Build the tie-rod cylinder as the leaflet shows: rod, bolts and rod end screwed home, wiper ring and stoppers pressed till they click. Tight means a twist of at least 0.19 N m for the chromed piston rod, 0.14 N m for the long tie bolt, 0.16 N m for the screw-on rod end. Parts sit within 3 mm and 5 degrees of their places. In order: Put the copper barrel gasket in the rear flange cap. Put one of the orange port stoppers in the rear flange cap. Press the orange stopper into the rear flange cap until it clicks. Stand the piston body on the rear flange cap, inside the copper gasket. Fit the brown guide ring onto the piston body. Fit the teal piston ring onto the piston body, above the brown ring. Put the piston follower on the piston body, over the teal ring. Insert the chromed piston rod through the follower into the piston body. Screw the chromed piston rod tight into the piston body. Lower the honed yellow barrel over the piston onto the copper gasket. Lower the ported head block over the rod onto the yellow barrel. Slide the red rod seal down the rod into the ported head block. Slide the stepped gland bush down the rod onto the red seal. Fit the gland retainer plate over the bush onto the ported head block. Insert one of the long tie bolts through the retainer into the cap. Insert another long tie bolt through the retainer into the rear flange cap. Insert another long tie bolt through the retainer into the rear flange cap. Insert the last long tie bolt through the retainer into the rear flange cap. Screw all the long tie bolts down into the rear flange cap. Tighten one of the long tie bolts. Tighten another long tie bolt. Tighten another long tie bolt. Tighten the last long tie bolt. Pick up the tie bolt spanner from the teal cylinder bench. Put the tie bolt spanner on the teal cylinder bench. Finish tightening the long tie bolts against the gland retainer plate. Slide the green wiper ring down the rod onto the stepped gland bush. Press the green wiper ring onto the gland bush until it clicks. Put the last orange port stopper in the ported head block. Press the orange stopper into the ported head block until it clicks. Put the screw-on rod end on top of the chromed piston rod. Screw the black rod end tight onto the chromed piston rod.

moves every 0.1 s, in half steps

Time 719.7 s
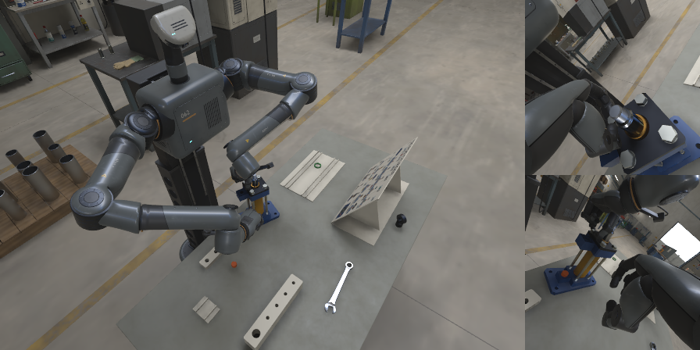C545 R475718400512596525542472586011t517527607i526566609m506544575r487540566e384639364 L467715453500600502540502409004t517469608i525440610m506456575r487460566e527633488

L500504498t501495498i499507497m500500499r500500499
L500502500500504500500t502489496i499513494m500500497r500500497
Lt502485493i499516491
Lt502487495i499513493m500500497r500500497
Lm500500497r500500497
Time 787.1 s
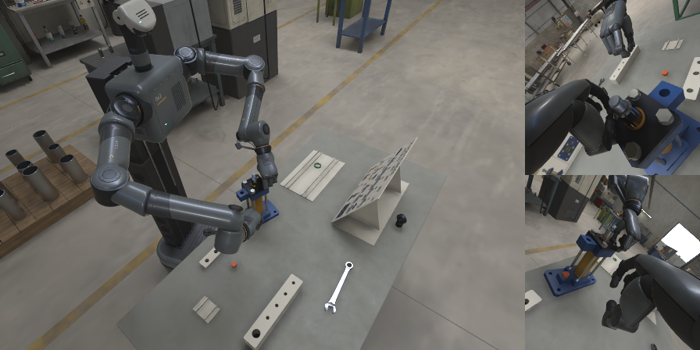C545 R475718400512596525542472587011t517527607i526566609m506544575r487540566e386641385 L487716449498600496469504595000t516462605i525443606m506455564r486457556e479646562

hold
hold
L500502502503502495500
hold
hold
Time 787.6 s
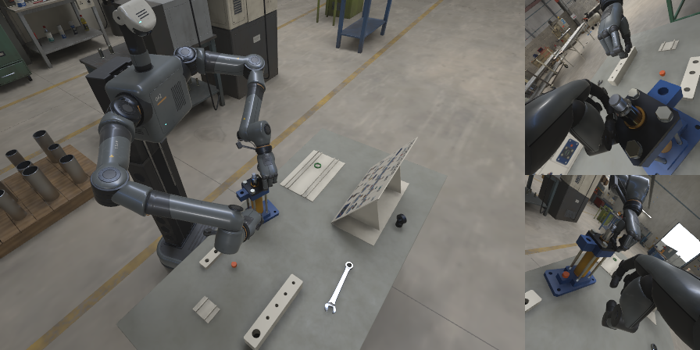C545 R475718400512596525542472587011t517527607i526566609m506544575r487540566e386641385 L487716449498600496471503596000t516462605i525443606m506455564r486457556e479645561

L500502500503508495500
L500502500503514495500
L500502500501516496500
L500502500501516496500
L500502500503516493500e502476491
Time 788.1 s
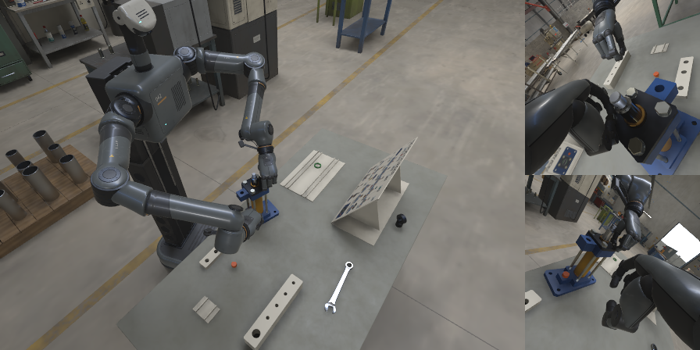C545 R475718400512596525542472587011t517527607i526566609m506544575r487540566e386641385 L487716449498600496480503598000t516463605i525443606m506455564r486457556e480642560

L500502500503516493500
hold
L500502500501504496500
hold
hold
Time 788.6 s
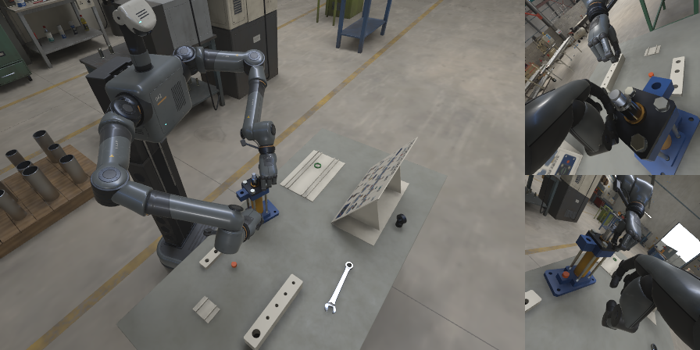C545 R475718400512596525542472587011t517527607i526566609m506544575r487540566e386641385 L487716448498600496488503599000t516463605i525443606m506455564r486457556e480639559

hold
hold
L500502500501508496500
L500502500501514496500
L500502500503516493500
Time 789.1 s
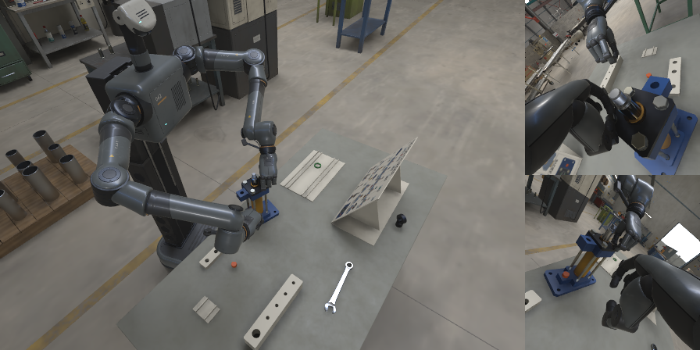C545 R475718400512596525542472587011t517527607i526566609m506544575r487540566e386641385 L487716448497600496493504600000t516463605i525443606m506455564r486457556e480637558

L500502500503516493500
L500502500501516496500
L500502500501516496500
hold
hold
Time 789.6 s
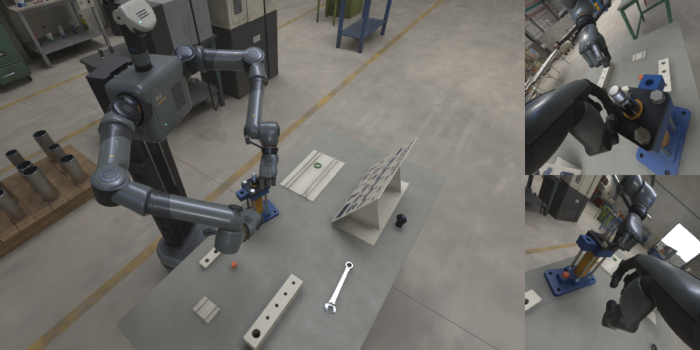C545 R475718400512596525542472587011t517527607i526566609m506544575r487540566e386641385 L487716448497600497505503600000t516463605i525443606m506455564r486457556e480635556

hold
L500502500501502494500
hold
hold
L500502500501508496500
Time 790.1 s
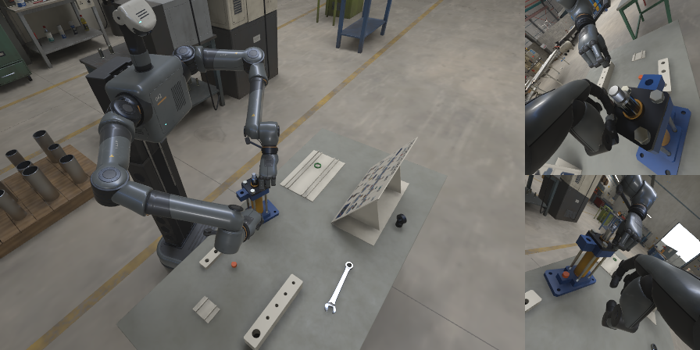C545 R475718400512596525542472587011t517527607i526566609m506544575r487540566e386641385 L487716448497600497505503600000t516463605i525443606m506455564r486457556e480635556

L500502500501514496500
L502502500501516494500
L500502500501518494500e499498494
L500502500501518494500
L500502500501516496500
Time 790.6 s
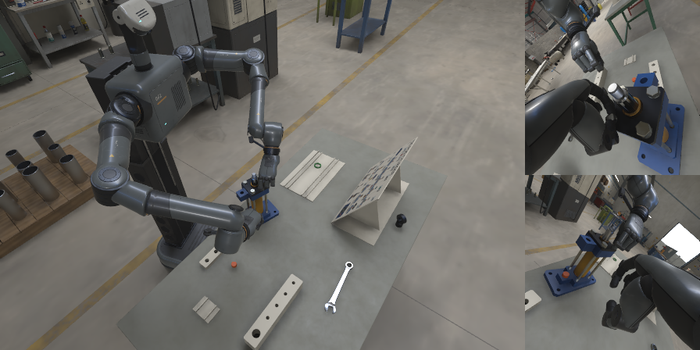C545 R475718400512596525542472587011t517527607i526566609m506544575r487540566e386641385 L487716448497600497519503598000t516463605i525443606m506455564r486457556e480636555

hold
hold
L500500500499502494500
hold
hold
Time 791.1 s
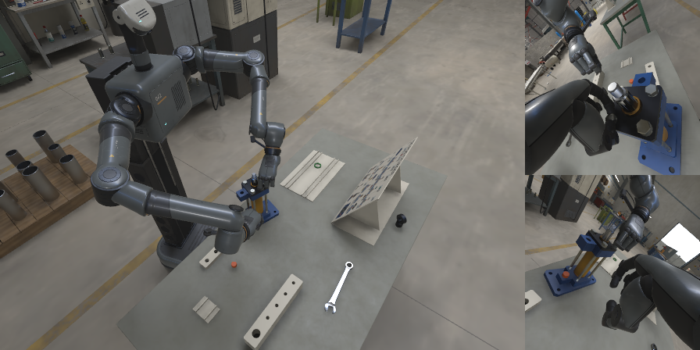C545 R475718400512596525542472587011t517527607i526566609m506544575r487540566e386641385 L487716448496600497523504597000t516463605i525443606m506455564r486457556e480637555

hold
hold
L502502500501506494500
L502502500501512494500
L502502500501516494500
L502502500499516494500
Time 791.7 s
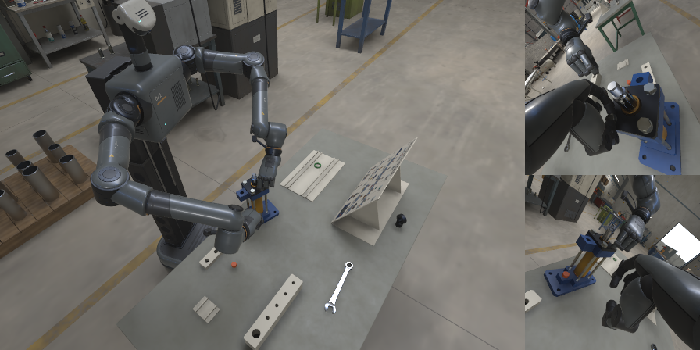C545 R475718400512596525542472587011t517527607i526566609m506544575r487540566e386641385 L487716448496600498530503595000t516463605i525443606m506455564r486457556e480639553

L500502500499514494500
L500502500499514494500
hold
hold
hold
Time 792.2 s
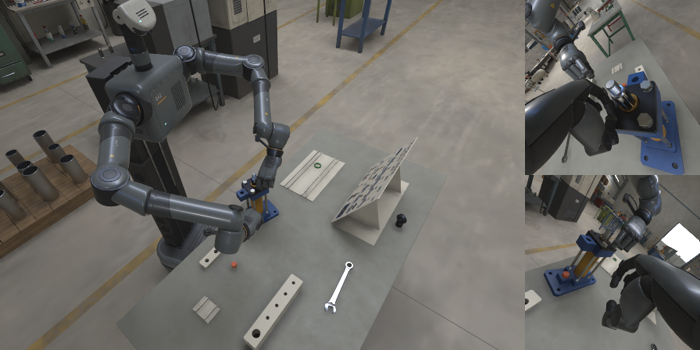C545 R475718400512596525542472587011t517527607i526566609m506544575r487540566e386641385 L487716448496600497538504592000t516463605i525443606m506455564r486457556e480641553

hold
hold
hold
L502500500499506494500t502503502i500498502m500501511r500502510
L502500500499512494500t503498500i500503500m500501509r500502509
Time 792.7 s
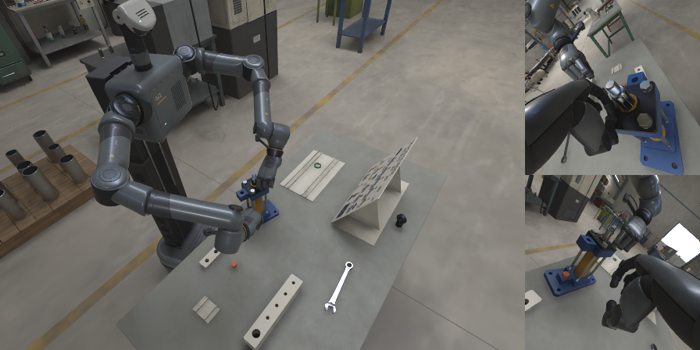C545 R475718400512596525542472587011t517527607i526566609m506544575r487540566e386641385 L487716448496600498538504592000t515463605i525443606m506455564r486457556e479642552

L502500500499516494500t503492498i499508497m500500505r500501504
L502500500501514494500t503487496i499513495m500500497r500500497
L500500500499514494500t502488496i499511495m500500497r500500497
L500502500499514494500m500500497r500500497
Lm500500497r500500497
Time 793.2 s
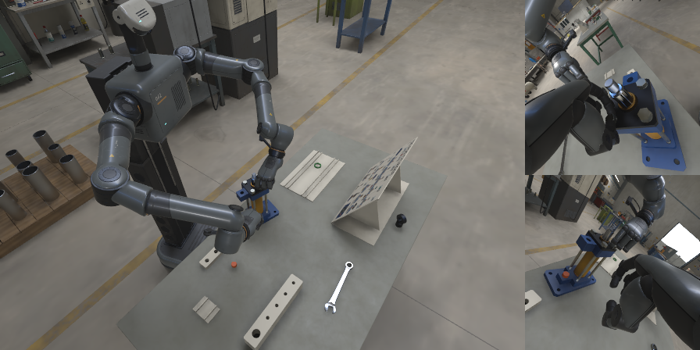C545 R475718400512596525542472587011t517527607i526566609m506544575r487540566e386641385 L487716448496600498550504586000t517463605i525443606m506456569r487459561e479644549

Lm500500497
Lm500500497r500499498
Lm500500497r500499498
Lm500499498
Lr500499499
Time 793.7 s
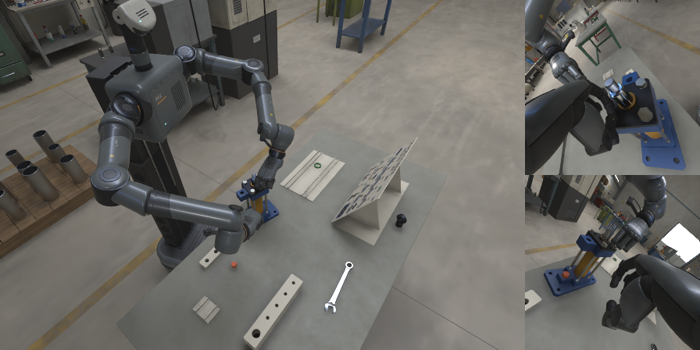C545 R475718400512596525542472587011t517527607i526566609m506544575r487540566e386641385 L487716448496600499552503585000t516463605i525443606m506456564r487458557e479644549

Lm500499499
hold
hold
L500502500497506494500
L500502500497512494500
L500502502499514494500e500496490
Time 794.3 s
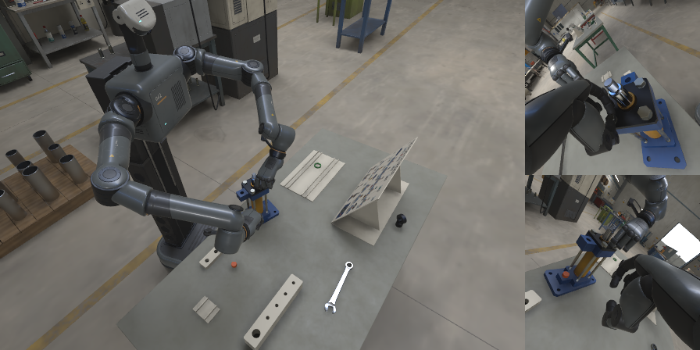C545 R475718400512596525542472587011t517527607i526566609m506544575r487540566e386641385 L487716448496600498556504583000t516463605i525443606m506455563r486458557e478645548

L500502500499514494500
L500502500497514494500
L498502502497514494500
hold
hold
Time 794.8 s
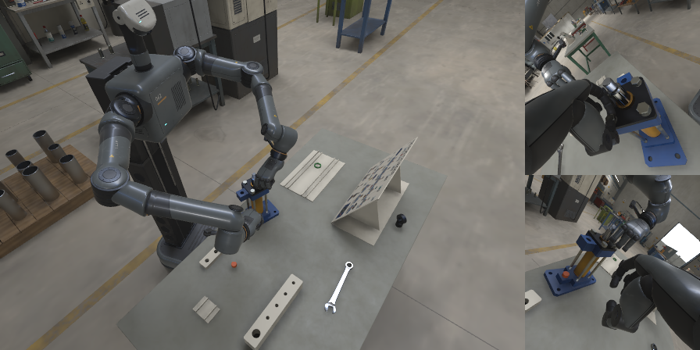C545 R475718400512596525542472586011t517527607i526566609m506544575r487540566e386641385 L487716448496600499564503577000t517463605i525443606m506455563r486458557e478645545

hold
L500502500497502494500
hold
hold
hold
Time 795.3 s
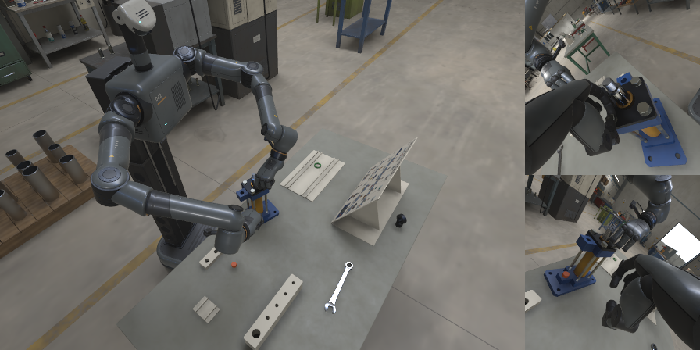C545 R475718400512596525542472587011t517527607i526566609m506544575r487540566e386641385 L487716448496600499564503577000t517463605i525443606m506455563r486458557e478645545

hold
hold
hold
hold
hold
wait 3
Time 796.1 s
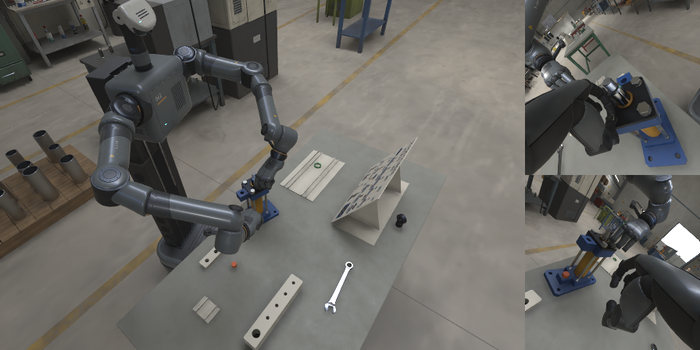C545 R475718400512596525542472587011t517527607i526566609m506544575r487540566e386641385 L487716448496600499564503577000t516463605i525443606m506455563r486458557e478645545

hold
hold
hold
hold
hold
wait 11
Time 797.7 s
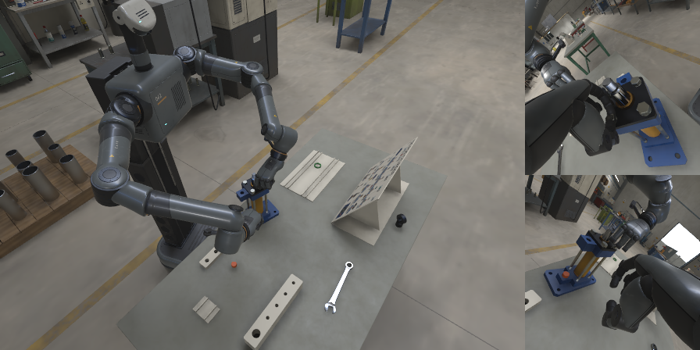C545 R475718400512596525542472587011t517527607i526566609m506544575r487540566e386641385 L487716448496600499564503577000t516463605i525443606m506455563r486458557e478645545

hold
hold
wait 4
L500500500497498494500t503490497i499510496m500500501
L502496500497492494500t502497499i500503499m500501505r500501504
L502494500497488494500t501506502i500495502m500501508r500503507
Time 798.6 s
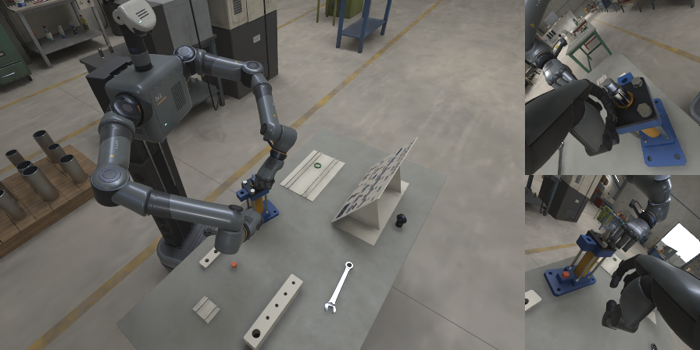C545 R475718400512596525542472586011t517527607i526566609m506544575r487540566e386641385 L487716448496600499561503579000t517463605i525443607m506456566r487458559e478645546

L502492500497484494500t501509503i501492502m500499508r500501506
L504490499497464494500t501509503i501492502m500500506r500500506
L504492499499442494500m500500504r500500504e512452540
L500498502499438496500t500502500i500499500m500501503e510444531
L500498502498442498500
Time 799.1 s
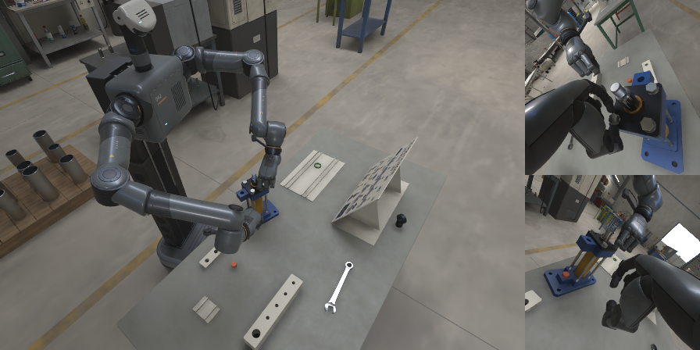C545 R475718400512596525542472587011t517527607i526566609m506544575r487540566e386641385 L488715448500600499523501597011t518473608i526434609m506456575r487460566e480636553

L498500502498444500500e503462518
Re500502500 L496500503498446500500e501502524
L496502503498444500500
L498502502498438500500
L501500504498436500500
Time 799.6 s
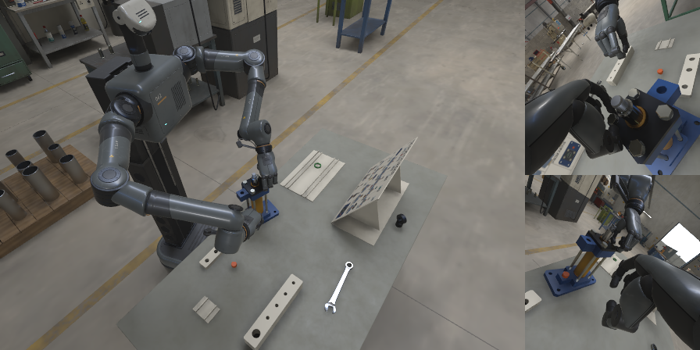C545 R475718400512596525542472587011t517527607i526566609m506544575r487540566e386642385 L488715449500600499469501595011t517473607i526435608m506456575r487460567e480639559

L502500502498454498500
L502502500498476498500
L500504498500490500500
L500504500
hold
hold
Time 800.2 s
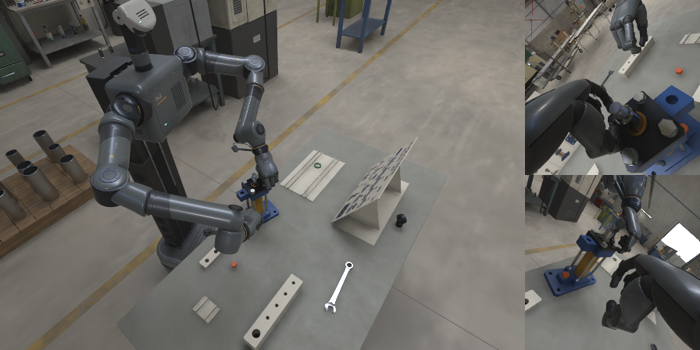C545 R475718400512596525542472587011t517527607i526566609m506544575r487540566e386642385 L488716449501600498453502588011t517473607i526435608m506456575r487460567e479645560

hold
L500502500
hold
Lt500499500i500501500
L498500500t500495500i500504500
L498500500498500500500
Li500504500
L500502502i500505500
